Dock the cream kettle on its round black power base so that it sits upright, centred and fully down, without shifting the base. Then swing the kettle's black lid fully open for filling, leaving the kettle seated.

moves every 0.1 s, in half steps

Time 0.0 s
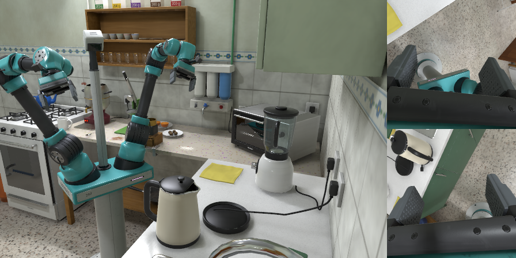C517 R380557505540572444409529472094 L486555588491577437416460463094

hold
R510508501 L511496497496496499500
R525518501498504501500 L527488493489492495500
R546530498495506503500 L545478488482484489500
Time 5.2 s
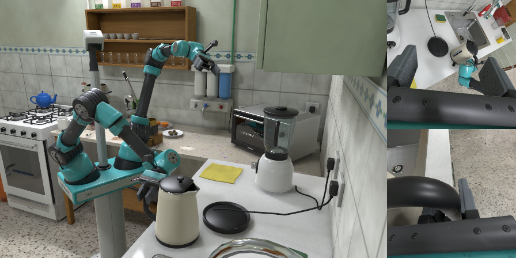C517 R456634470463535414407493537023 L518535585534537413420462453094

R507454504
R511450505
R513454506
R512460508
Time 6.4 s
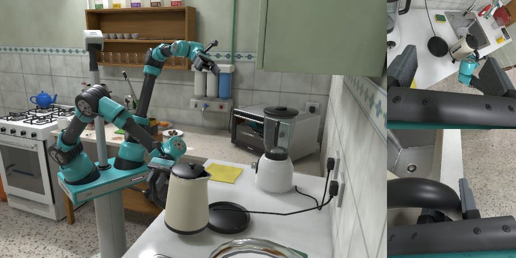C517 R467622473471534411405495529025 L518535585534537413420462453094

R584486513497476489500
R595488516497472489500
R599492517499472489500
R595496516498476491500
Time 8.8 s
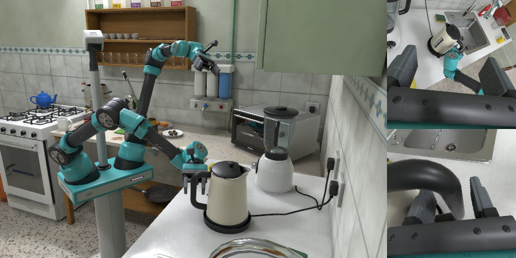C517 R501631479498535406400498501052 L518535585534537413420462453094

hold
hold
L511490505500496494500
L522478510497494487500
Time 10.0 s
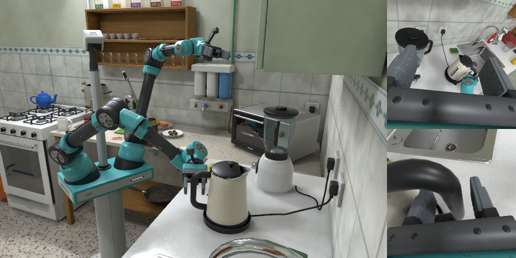C517 R501631479498535406400498501052 L531518593552516416418482446094

L502500501501500498500
hold
hold
R496496493505498497500
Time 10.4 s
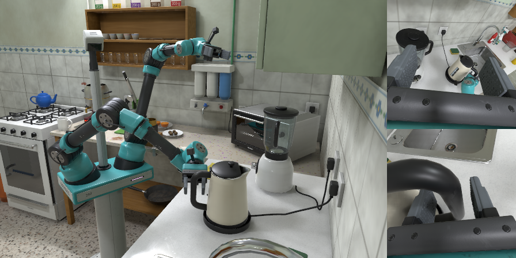C517 R501632479499536407400498501052 L531518593552515416418482446094

R492492485509496496460
R493494488507496498460
R499500498504498499460
R500500500502500501463
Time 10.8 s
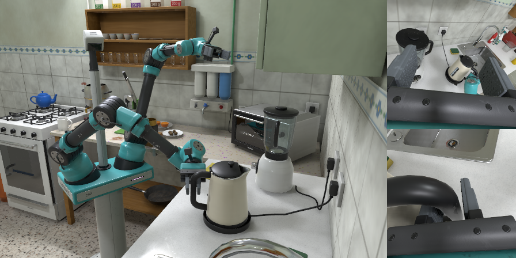C517 R500630477501540408400500499024 L531518593552515416418482446094

R500500500500500500500
hold
R500496500
R500484500
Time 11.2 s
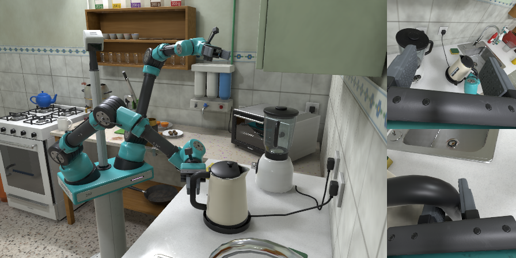C517 R500630477501540408400499499023 L531518593552515416418482446094

R500468500498500499500
R499452502495500496500
R501440504494500492500
R495434503493500488500
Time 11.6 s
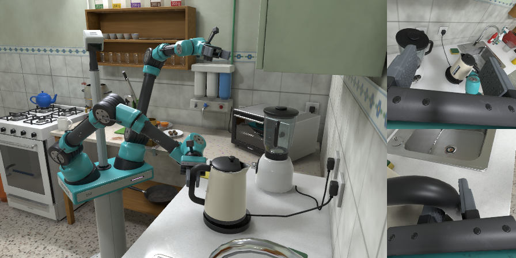C517 R500621477499537407400494499023 L531518592552515416418482446094

R484438498493502490500
R460450487494506490500
R438466476499510489500
R421480472499514489500
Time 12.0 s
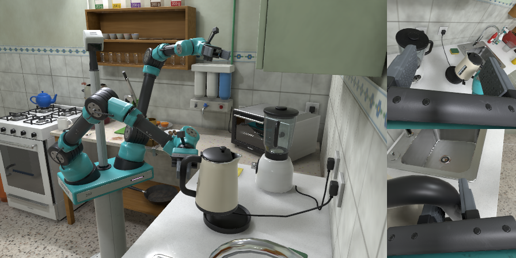C517 R489613474494534406400495504024 L531518592552515416418482446094

R414492472501518490500
R411498469501520490500
R414500467501518490500
R415504464499514489500
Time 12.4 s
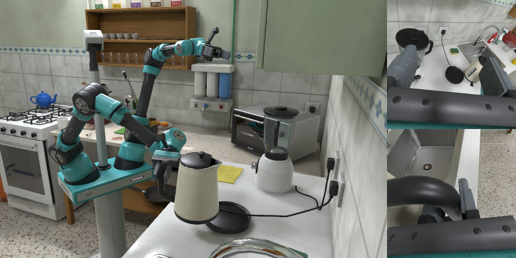C517 R470614467482534408402495517024 L531518592552515416418482446094

R413506461499512489500
R417508462498510491500
R423508462498508491500
R433506465
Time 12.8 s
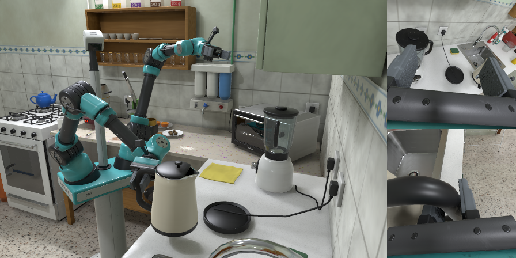C517 R452616458476534409403494523024 L531518592552515416418482446094

R442502469499502489500
R456502477
R471500484
R486498492
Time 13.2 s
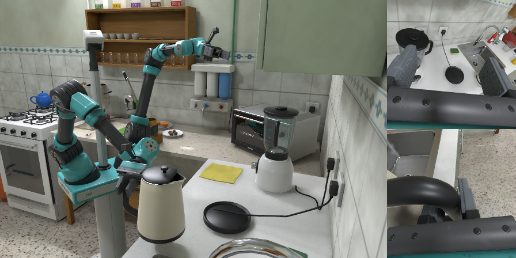C517 R443618453476535409403495524024 L531518592552515416418482446094

R496494499
hold
R502494501497502489500
R502494501
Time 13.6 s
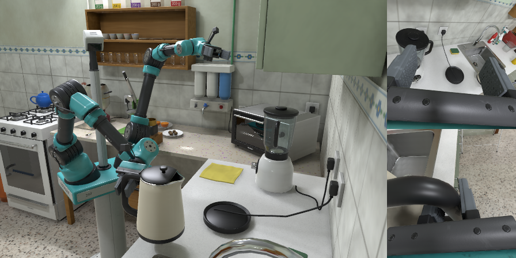C517 R443618453475535409403495525024 L531518592552515416418482446094

R501494502497500489500 L499502498499500502500
L499516487500500506500
R500494500497500489500 L501534475504500509500
L503554461506500516500
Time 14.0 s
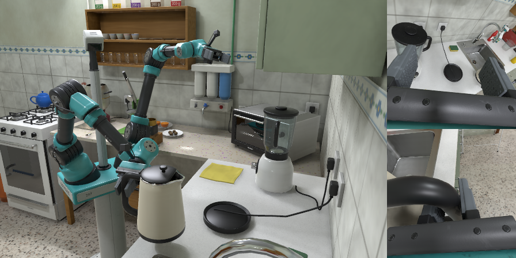C517 R443618453476534409403496524024 L531524589551520417419479445094

L502570449508502523500
L503584438509500526500
L502590434509498527500
L502594434511498528500
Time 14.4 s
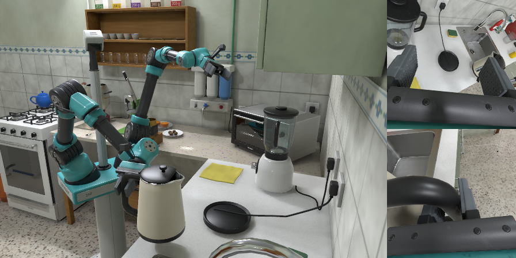C517 R443618453476534409403496524024 L532542575546535419425467443094

L502594434511498528500
L502594434510494530500
L502592434508492529500
L501590436509492527500
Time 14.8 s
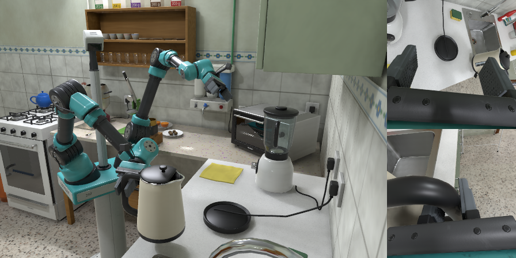C517 R443618453476534409403496524024 L532563561540551424436456437094

L503592437509492526500
L503592437509490526500
L503590438509486527500
L503592437509484527500
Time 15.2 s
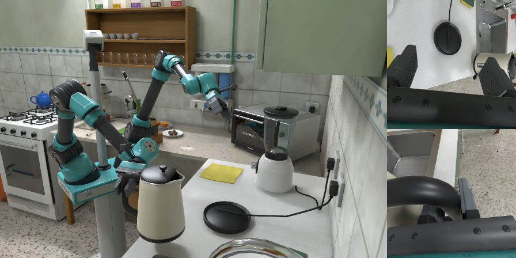C517 R443618453476534409403496524024 L533583546535564431452449428094

L505592437508484525500
L505592439508482525500
L505592439508478525500
L507592440506476524500
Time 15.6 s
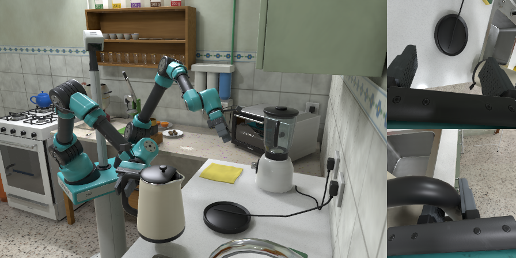C517 R443618453476534409403496524024 L534604533531574441474446420094

L506594441506474524500
L508592442506470524500
L510590443504468522500
L510594443502464521500
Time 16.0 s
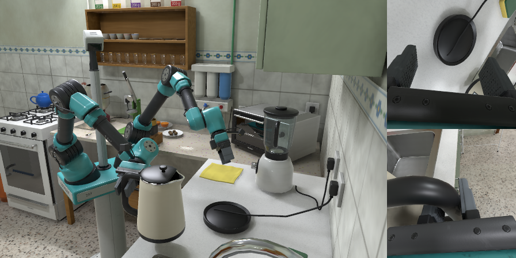C517 R443618453476534409403496524024 L535625520530582451504448415094

L510590449500462521500
L510578457499462518500
L510568463500464516500
L509550474499470512500
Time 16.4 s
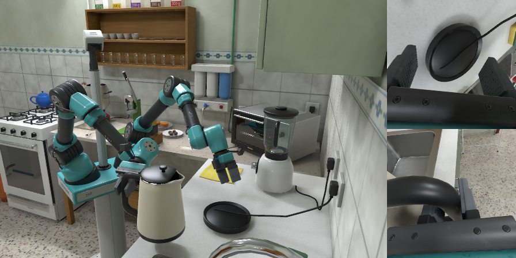C517 R443618453476534409403496524024 L538641510531586459534450420094

L506532485498480506500
L502514494499490502500
hold
hold
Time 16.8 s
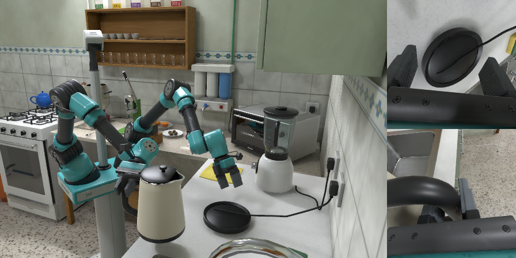C517 R443618453476534409403496525024 L538644509532587461541451423094

hold
L498500485502502499500
L496500470505506497500
L492502460512512495500
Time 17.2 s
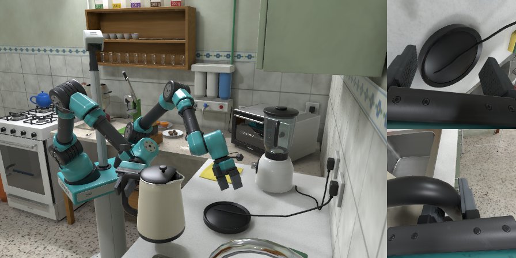C517 R443618453476534409403496525024 L538644505532587463537452420094

L492500460517516490500
L494502463522520489500
L498504470524522488500
L495506472525524486500
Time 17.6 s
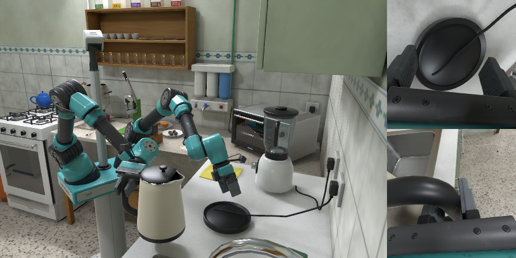C517 R443618453476534409403496524024 L536645497534590473520465409094

L496504476525524486500
L499506481525524486500
L499506483525524486500
L497508482525524486500
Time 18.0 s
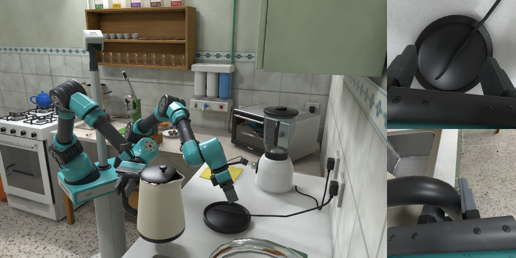C517 R443618453476534409403496524024 L536646493540590483499482402094

L497510482525524486500
L499514483522522488500
L499518483520518489500
L499530483512512493500
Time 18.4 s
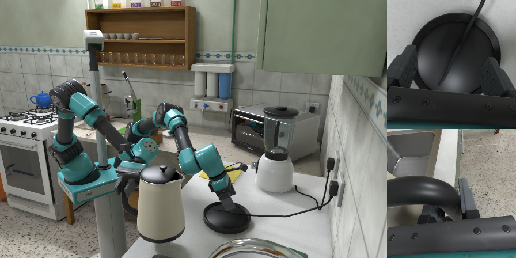C517 R443618453476534409403496524024 L535650489545589491483499402094

L498538485505506495500
L498538491
L499530496
L501516498
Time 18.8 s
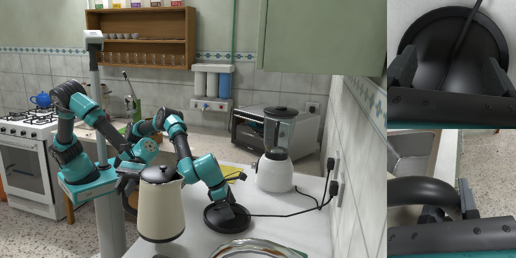C517 R443618453476534409403496525024 L535657487546588491481500402094

hold
hold
hold
L500504500
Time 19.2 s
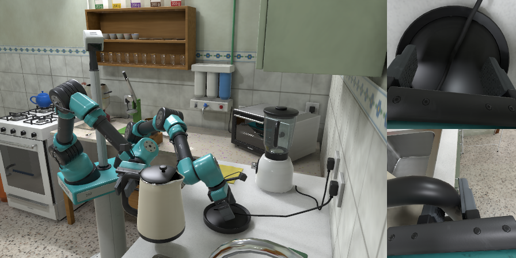C517 R443618453476534409403496525024 L535657487546588491481500402094

L500512500
L499518502
L499516502
L500518500
